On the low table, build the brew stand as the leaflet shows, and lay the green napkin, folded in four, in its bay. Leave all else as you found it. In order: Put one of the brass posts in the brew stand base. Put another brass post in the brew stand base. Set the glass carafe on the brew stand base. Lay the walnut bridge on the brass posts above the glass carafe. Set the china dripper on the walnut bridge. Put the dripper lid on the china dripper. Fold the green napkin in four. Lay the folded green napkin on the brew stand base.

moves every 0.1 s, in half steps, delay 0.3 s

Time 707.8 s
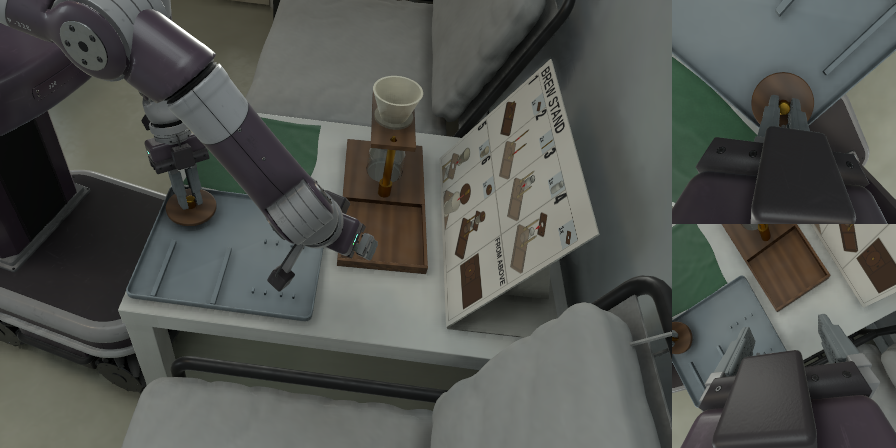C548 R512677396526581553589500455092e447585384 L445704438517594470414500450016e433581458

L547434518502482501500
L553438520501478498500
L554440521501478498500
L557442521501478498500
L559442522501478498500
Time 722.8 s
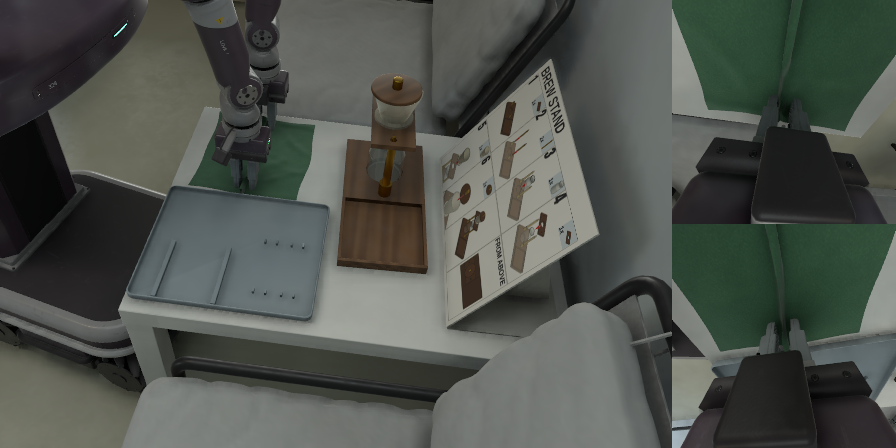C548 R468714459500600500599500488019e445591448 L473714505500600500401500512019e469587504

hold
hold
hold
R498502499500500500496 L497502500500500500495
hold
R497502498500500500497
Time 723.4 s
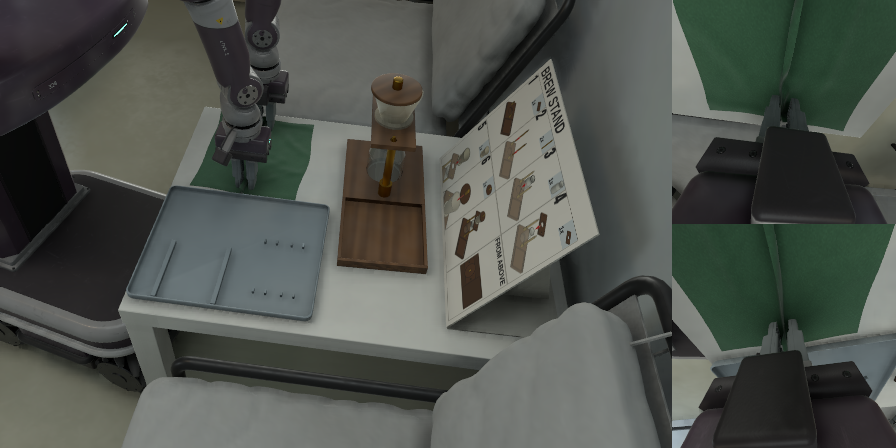C548 R468714459500600500599500488014e445591448 L473714505500600500401500512014e469587504

hold
R498502499500500500504
hold
R497502498500500500497 L498502499500500500497
hold
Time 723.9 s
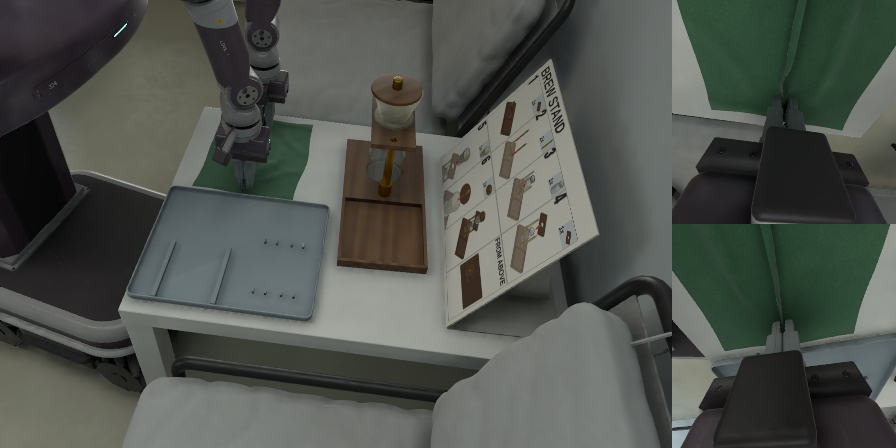C548 R468714459500600500599500488005e445591448 L473714505500600500401500512009e469587505

hold
R498502499500500500505 L499502502500500500504
R498502499500500500495 L499502502500500500495
L498502499
hold
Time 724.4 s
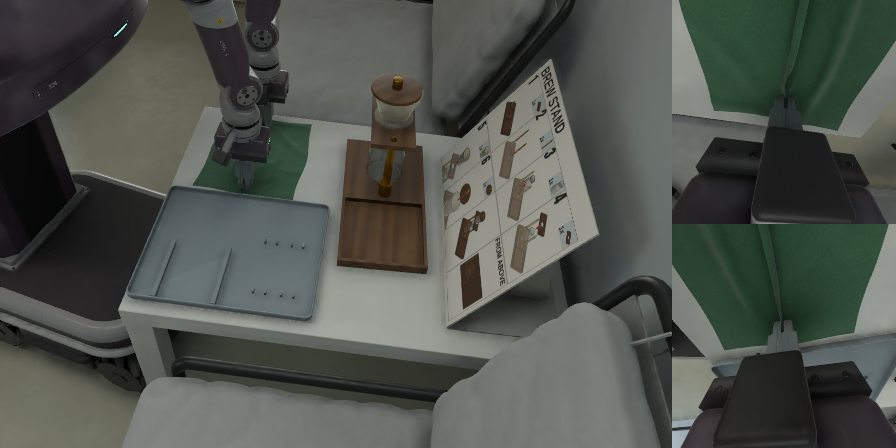C548 R468714459500600500599500488003e445591448 L473714505500600500401500512003e469587505

hold
hold
hold
R498494499 L500494500
R498486499 L500484500
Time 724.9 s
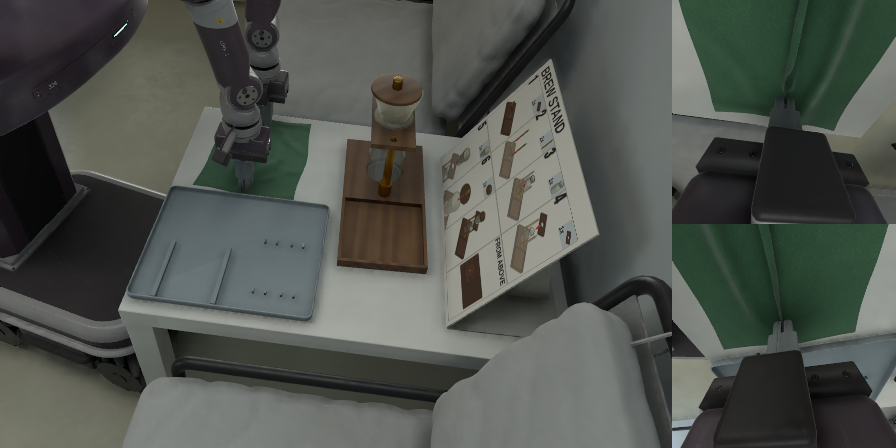C548 R468714459500600500599500488002e445591448 L473714505500600500401500512002e469587504

R501476498 L503474500
R501470498 L503468500
R503466500 L504466498
R504468501 L504466498
R507468498 L506468499
R510468497 L508470499
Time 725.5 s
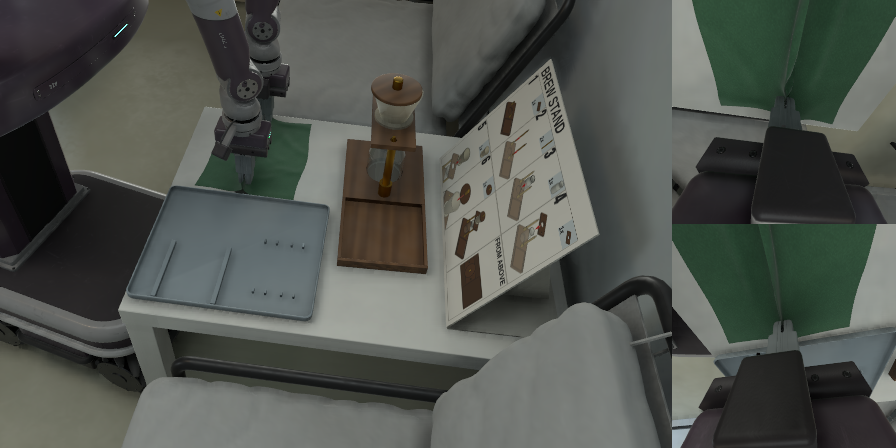C548 R468709459500600500599500488002e445587447 L474709505500600500401500512002e468582504

R510468497 L511470499
R511468499 L511470499
R511470499 L511470499
R512470497 L511470499
R514470495 L512470497
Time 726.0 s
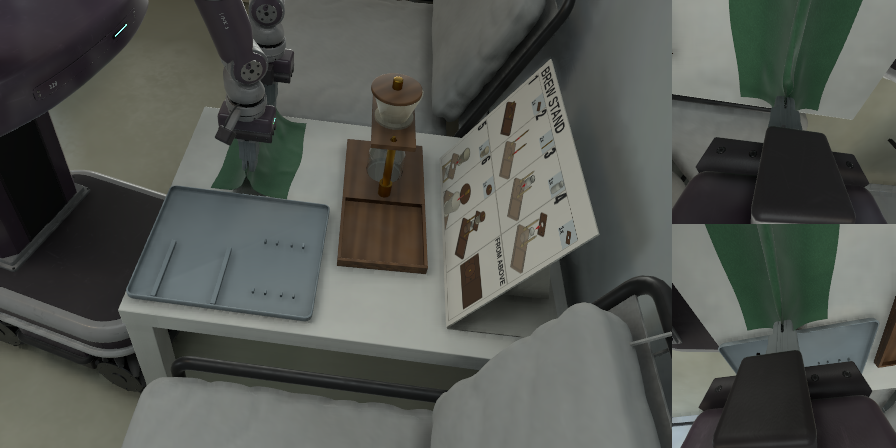C548 R471699459500600500599500488002e444578445 L477699505500600500401500512002e465572504

R515472497 L512472497
R515474497 L515474497
R518478496 L521476496
R522482497 L524480495
R525484497 L525482497
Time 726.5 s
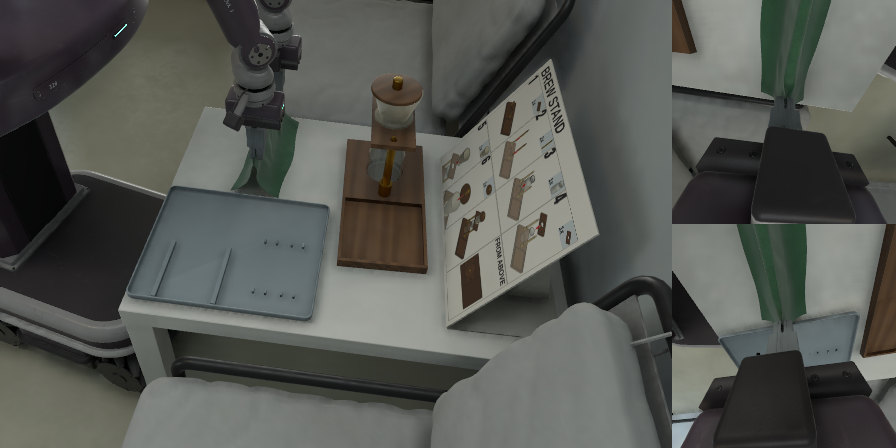C548 R475692458500600500599500488002e443573443 L480692504500600500401500512002e463566503

R526486495 L525484497
R528486493 L528486496
R530484498 L528486496
R530486498 L528486496
R528488496 L529488495
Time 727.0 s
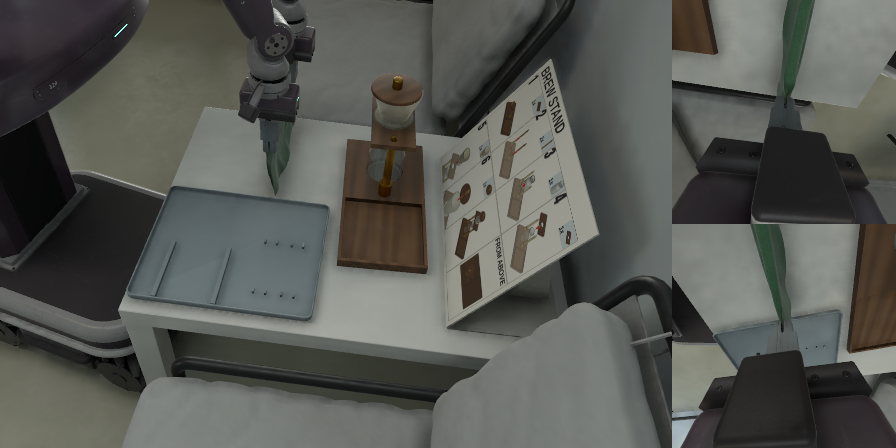C548 R482687457500600500599500488002e445573441 L487687503500600500401500512002e464564502

R529490495 L529492495
R529494495 L531494496
R529496495 L528496496
R525496497 L527496498
R521498496 L522496497
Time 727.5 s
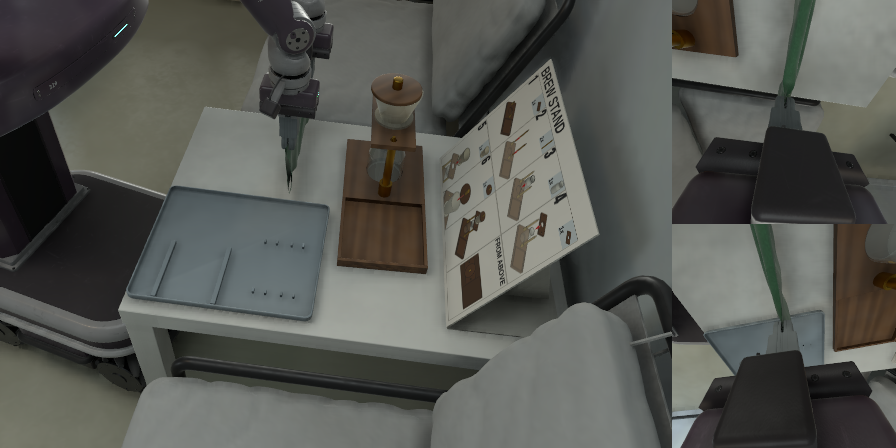C548 R490684456500600500599500488002e447576439 L496684502500600500401500512002e466564502

R515498497 L515496497
R510498497 L511498496
R504498498
R500498500
hold
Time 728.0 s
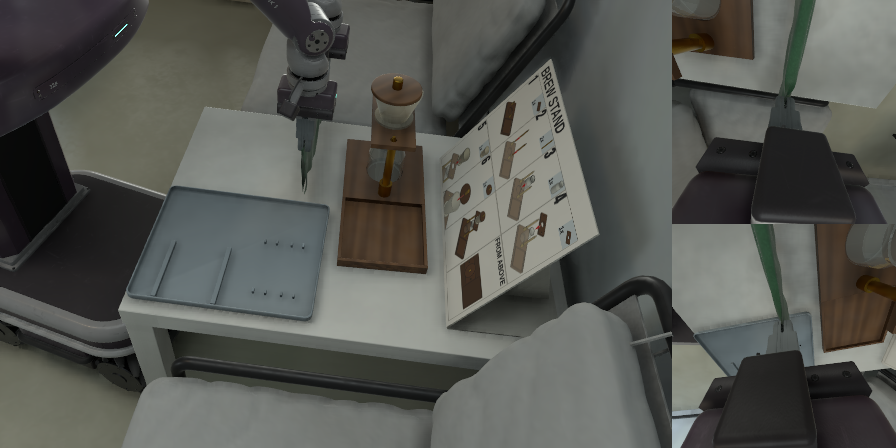C548 R497684456500600500599500488002e449579438 L502684501500600500401500512002e468566501

hold
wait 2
R496504499501500498500 L496504499
R493508500 L492510501500500497500
R489514501501500496500 L487514500499500494500
R484516501502500494500 L484516501500500493500
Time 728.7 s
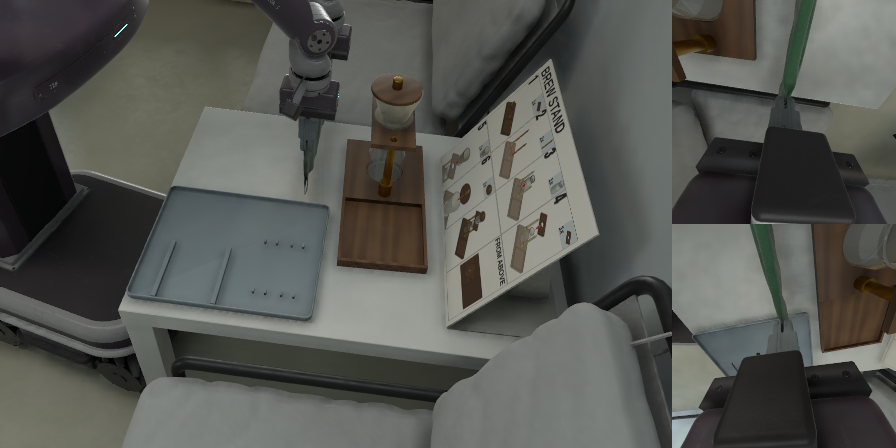C548 R497684456500600500599500488002e449580438 L503684501500600500401500512002e468566501

R483516499503500492500 L483518502500500493500
R482518501503500492500 L483518502500500493500
R483518502503500492500 L483516502500500493500
R482516501502500494500 L482516501500500493500
R482516501502500494500 L482514501502500491500
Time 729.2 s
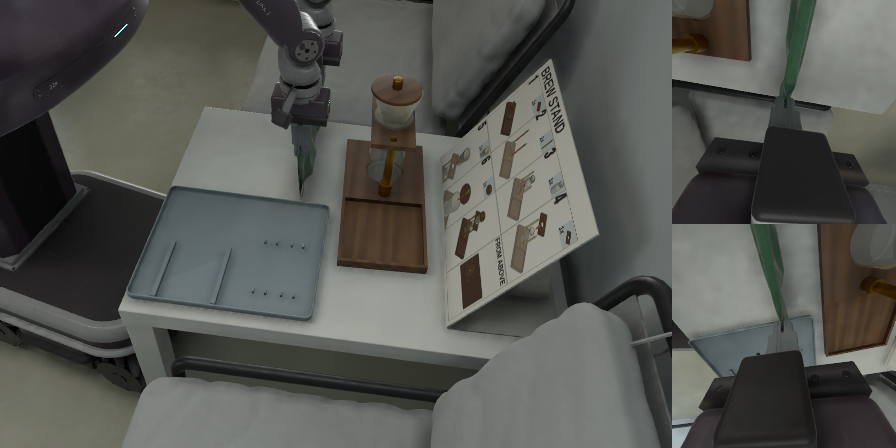C548 R494689456505600502599495488002e448579439 L499689502505600500401505512002e468568501

R480516500503500492500 L480512503502500491500
R479514501503500492500 L480514503500500493500
R478514503503500492500e499500504 L480514503500500493500e485514503
R479516504503500492500e498502506 L479516501500500493500e489516501
R480516503502500494500e496506505 L480516503500500493500
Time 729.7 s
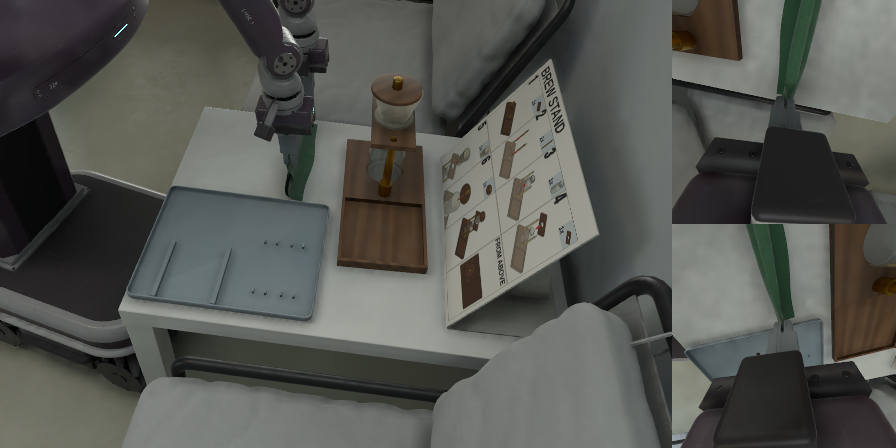C548 R489694456511599505599489488002e447579440 L495694502512599500402512512002e466570502

R482516501504500495500 L480516503500500493500
R479516501505500494500 L480514503502500491500
R479512501503500492500 L480514503502500491500
R479512501503500492500 L479514501500500493500
R480514500503500492500 L479514501500500493500
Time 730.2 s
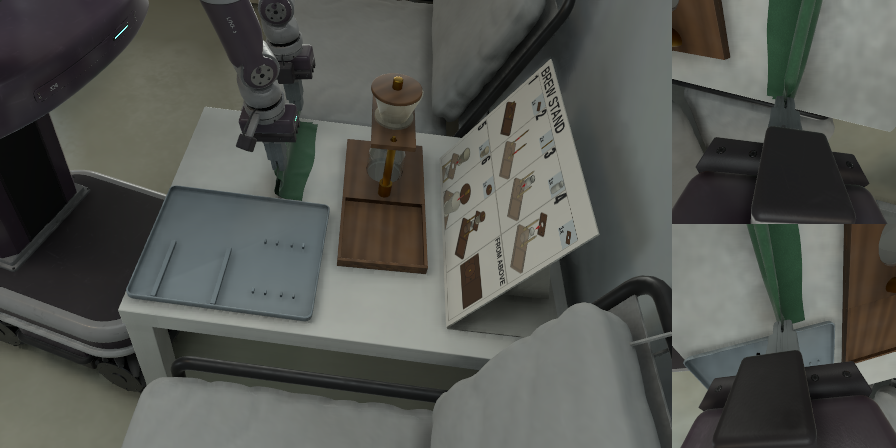C548 R484699457517598508598484487002e446580441 L489699503519598500403519512002e464574502

R480516500503500492500 L478516503502500491500
R479514501505500494500 L478516503502500491500
R479514501505500494500 L480514503500500493500
R479514501505500494500 L480512500500500493500
R479514501502500494500 L479512501502498491500
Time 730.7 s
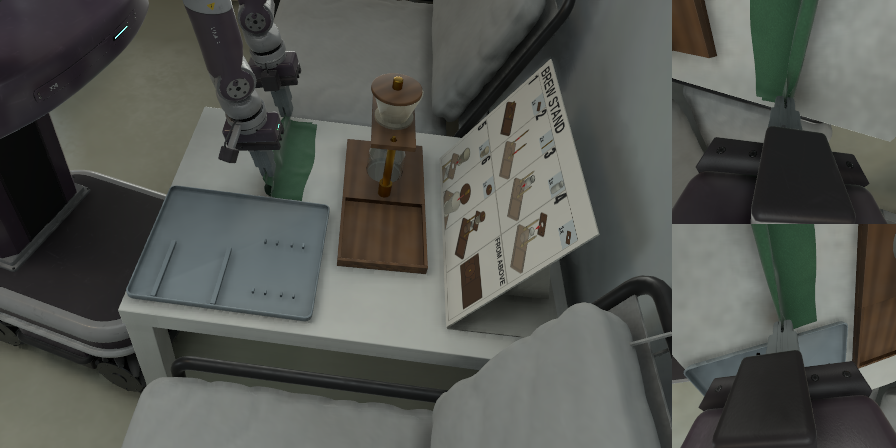C548 R478703458524596511596477487002e445582443 L484704504526596501404526513002e463579503

R482512501503500492500 L479514501502498491500
R480514500505500494500 L479514501500500493500
R477512500504500495500 L479512501500500493500
R476512502504500495500 L479510501502500494500
R480510503 L480508503501500496500
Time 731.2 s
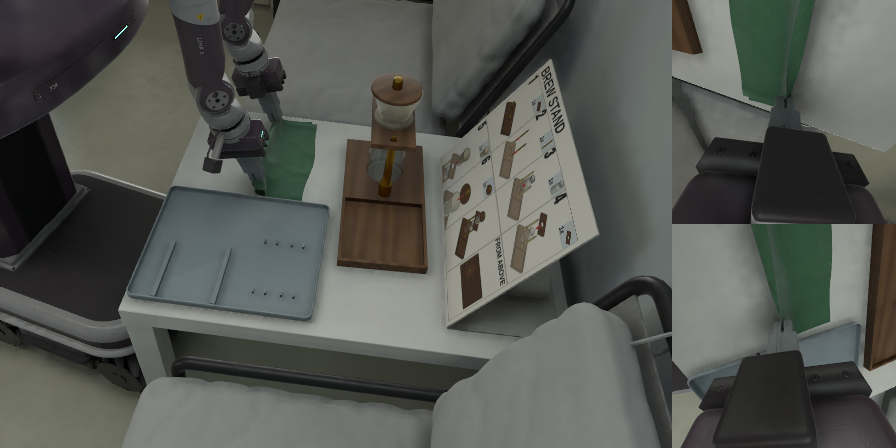C548 R473708458530594515595472486002e444586444 L478708504533594502406533512002e462585503

R483508502502500497500 L483506502501500496500
R486506502 L486506502
R490502500 L490504500
R494500501
hold
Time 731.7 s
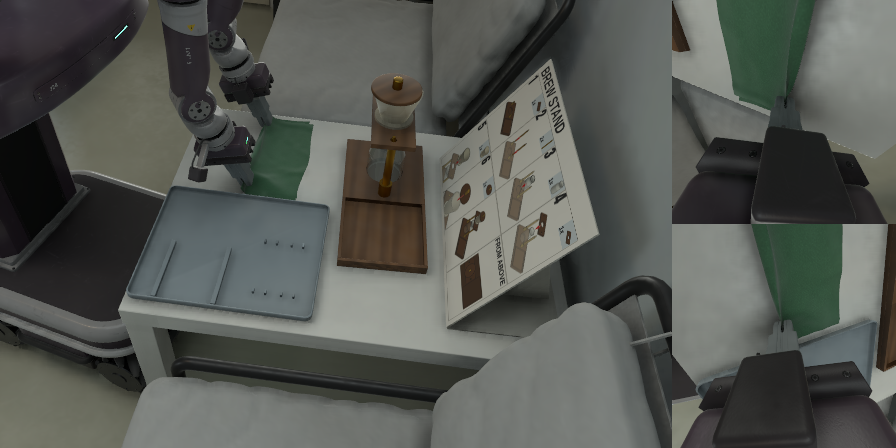C548 R468711459533593517594469485002e443589446 L473711505537593503408536513002e461589504

hold
hold
R498498499501500498514 L497496500500500500515
R497496500501500498516 L494494501500500500516
R493496500 L493496500
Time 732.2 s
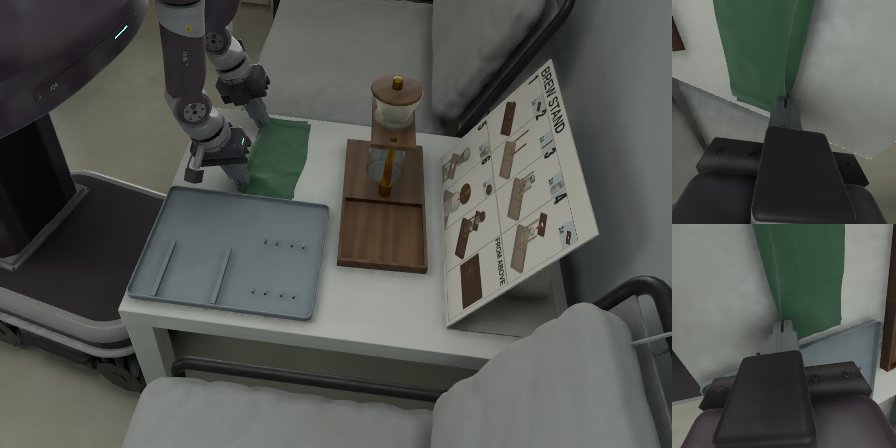C548 R467711459533593517594469485002e442589447 L473711505537593503408537513002e461589504

R490496500 L490496500
R484496501500500503500 L483496502502500501500
R479494501499498504500 L478494503500500503500
R478494503499498504500 L476492502499500504500
R479492501499500504504 L479492501501500506504
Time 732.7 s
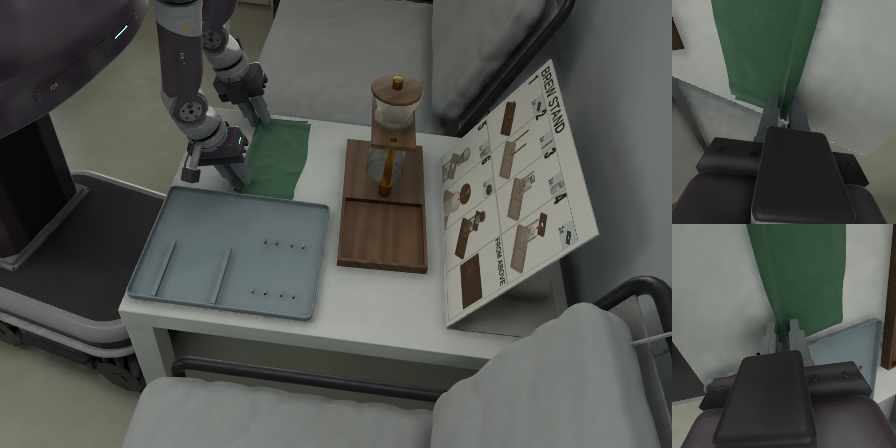C548 R465711460533593518594470485018e442588447 L470711505537593503408536513018e460589504

R484488501498500506500 L486488502501500506500
R492484501497500508500 L494482501501500506506
R496480499497500508503 L497480500501500508500
R498478499497500508505 L498478499500500510503
R500478500494500508500 L501476498498500509500
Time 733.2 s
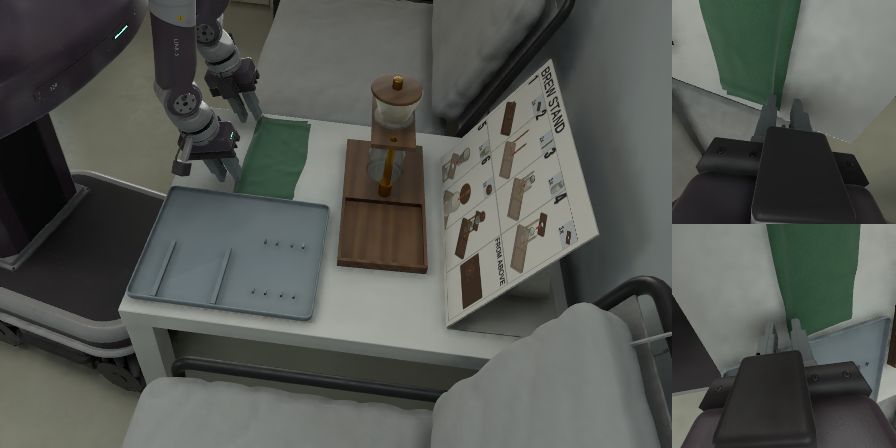C548 R460708460527595516596475486022e440584448 L466708506532595503406531513024e460585505

R500478500494500508500 L501478498498500509500
R500478500497500508500 L500480500498500509500
R500482500498500506503 L498482499500500507503
R500486500498500503500 L497486498
R500490500498500503500 L501490498500500503500
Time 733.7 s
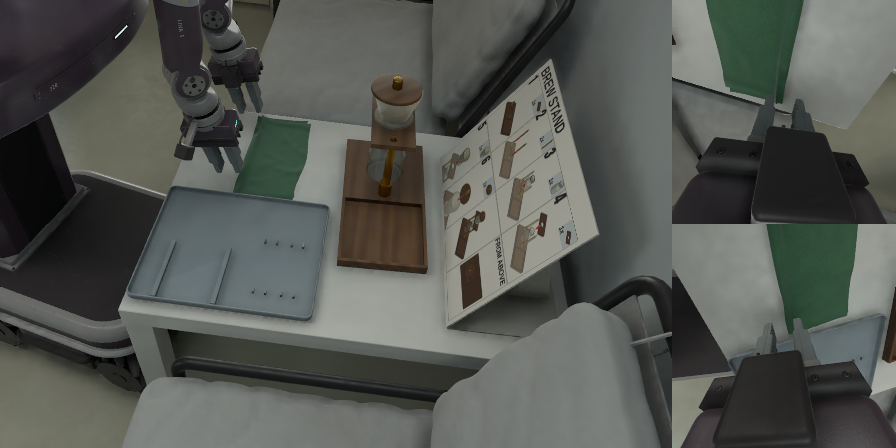C548 R460702460520597512597481487027e439578448 L466702506524597502403523512027e459577505

R500494500 L500494500
hold
R498498499 L498498499
hold
R500498497
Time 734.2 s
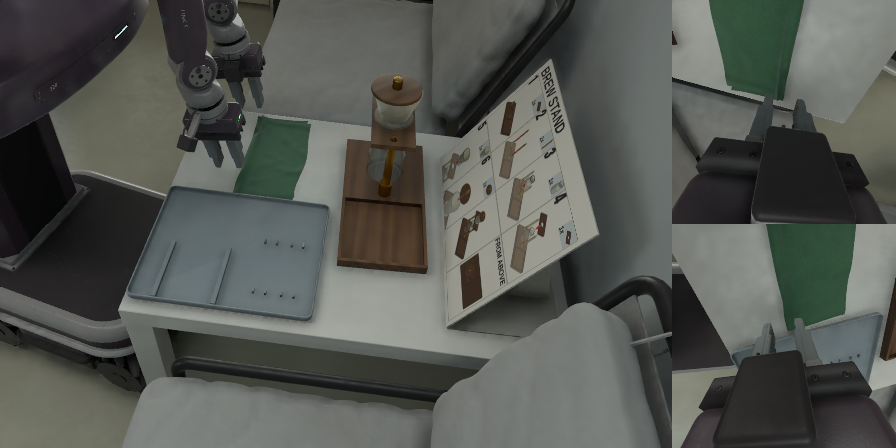C548 R461700460518598510598483487030e439576448 L466700506521598502403520512030e459574505

R501494488 L501498496497494500500
R507488478499502502500 L504496491496484502505
R513482467496502505500 L507496485495476504500
R516478459495504504500 L509496482492472504500
R517476455495504504500 L509494482492470504500
R515476454496502505500 L508494483492470504500
R516474452496502505500 L509494484494470505500
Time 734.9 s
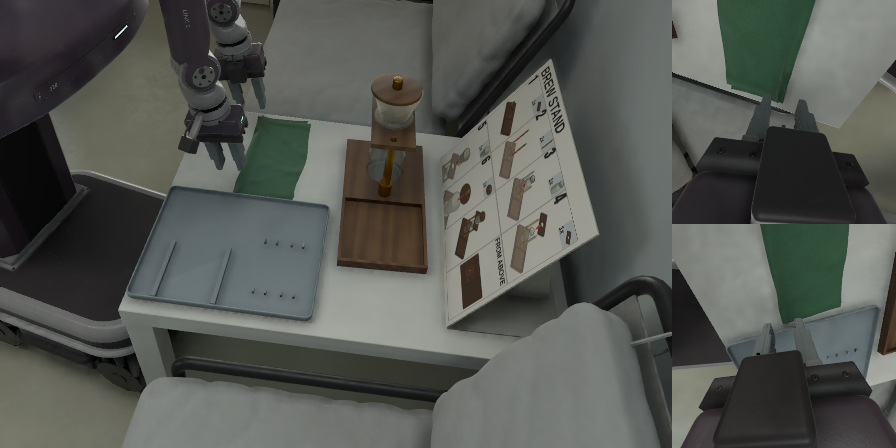C548 R463697454516598509598485486030e441572442 L467700503519598501402519498035e460574502

R518476453496504505500 L509494484494470505500
R521480453498504503500 L508494483495470504505
R521484450499504502500 L508496483495470504504
R522488449498504499500 L508496483495470504500
R523490447498506499500 L508494483496470505500
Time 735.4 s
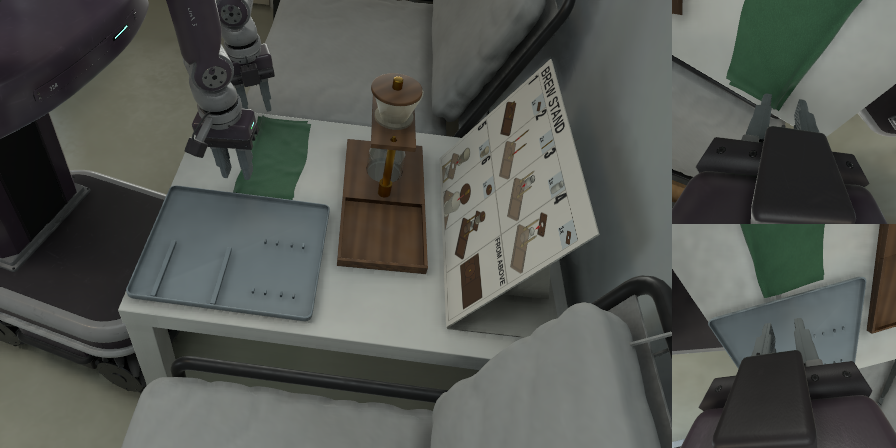C548 R468691442512599504598488483030e443567433 L470699499514599500406513468035e461572498

R522488449498506499500 L511494483496470505500
R521488450498504499500 L511496483496470505503
R522490451498504499500 L508494483496470505500
R525492451498506499500 L509494482496470505503
R526490452501506498500 L512498481496470505500e513500487
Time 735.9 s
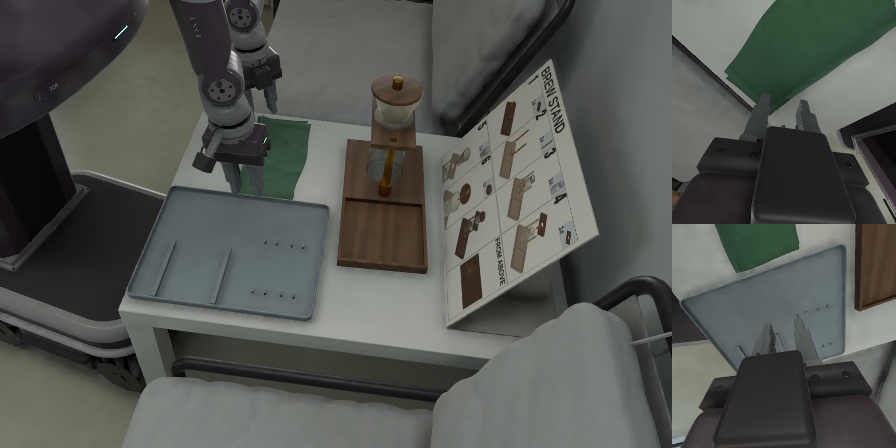C548 R474688428513599502597488479030e445565422 L473698494510600500419508441039e462571495

R525490454502504497500 L509502482498470506500e522504484
R524492455505502496500e502500481 L507504480499468504500e523504483
R521492456510502497500e502502481 L508504483499468504503e518506483
R523490457515502497500 L509504482499470504500
R524492458519502495500 L509504482499470504500
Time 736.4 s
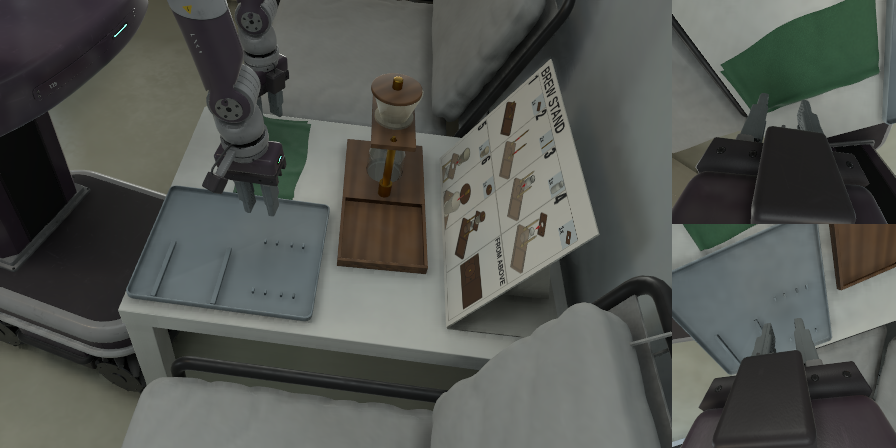C548 R481686415514599503596487475030e446565412 L476698489505600499440502420043e465571490

R524492458519502495500 L511504483500470503500
R524490458519500495500 L509504482500470503503
R523492460518500496500 L509504482500468503500
R520492460516502495500 L509508482500470500500
R520490465514502495500 L507516488500476500500
